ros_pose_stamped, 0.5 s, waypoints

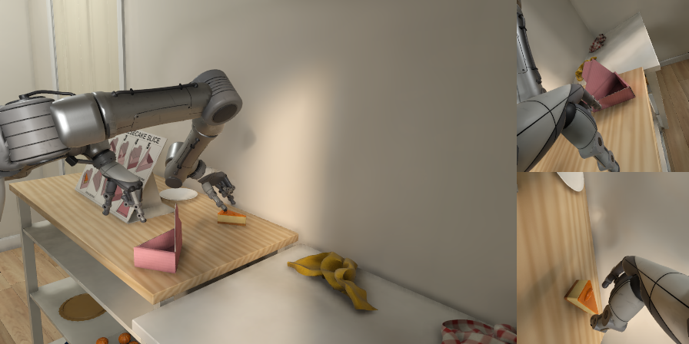R 684 -457 65, -11 -63 -77, 98 -18 0, 37, tips 13 14 134, 16 87 135, 7 47 80, -11 43 72. L 428 -225 96, 0 0 -100, 5 100 0, 71, tips 9 10 133, 17 -107 136, 6 -47 81, -11 -43 72. Base. Camera -541 -737 527, 95 14 -27, 16 -98 6
right_pose: {position: {x: 0.6841, y: -0.4574, z: 0.0649}, orientation: {x: 0.721, y: 0.603, z: -0.262, w: 0.220}}
right_gripper: {position: 0.0368}
right_thumb: {thumb_x: 0.0126, thumb_y: 0.0140, thumb_z: 0.1341}
right_index: {index_x: 0.0160, index_y: 0.0872, index_z: 0.1353}
right_middle: {middle_x: 0.0072, middle_y: 0.0467, middle_z: 0.0799}
right_ring: {ring_x: -0.0106, ring_y: 0.0433, ring_z: 0.0718}
left_pose: {position: {x: 0.4278, y: -0.2247, z: 0.0956}, orientation: {x: 0.024, y: 1.000, z: 0.001, w: 0.001}}
left_gripper: {position: 0.0712}
left_thumb: {thumb_x: 0.0087, thumb_y: 0.0103, thumb_z: 0.1329}
left_index: {index_x: 0.0166, index_y: -0.1073, index_z: 0.1357}
left_middle: {middle_x: 0.0064, middle_y: -0.0468, middle_z: 0.0806}
left_ring: {ring_x: -0.0112, ring_y: -0.0434, ring_z: 0.0718}
base: {forward: 0.0000, left: 0.0000, turn_left: 0.000}

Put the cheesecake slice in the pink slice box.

right_pose: {position: {x: 0.6897, y: -0.4562, z: 0.0340}, orientation: {x: 0.721, y: 0.603, z: -0.261, w: 0.219}}
right_thumb: {thumb_x: 0.0121, thumb_y: 0.0134, thumb_z: 0.1341}
right_index: {index_x: 0.0160, index_y: 0.0862, index_z: 0.1353}
right_middle: {middle_x: 0.0072, middle_y: 0.0467, middle_z: 0.0800}
right_ring: {ring_x: -0.0106, ring_y: 0.0434, ring_z: 0.0721}
left_pose: {position: {x: 0.4281, y: -0.2246, z: 0.0955}, orientation: {x: 0.024, y: 1.000, z: 0.001, w: 0.001}}
left_gripper: {position: 0.0711}
left_thumb: {thumb_x: 0.0087, thumb_y: 0.0095, thumb_z: 0.1327}
left_index: {index_x: 0.0164, index_y: -0.1119, index_z: 0.1339}
left_middle: {middle_x: 0.0063, middle_y: -0.0469, middle_z: 0.0805}
left_ring: {ring_x: -0.0107, ring_y: -0.0430, ring_z: 0.0722}
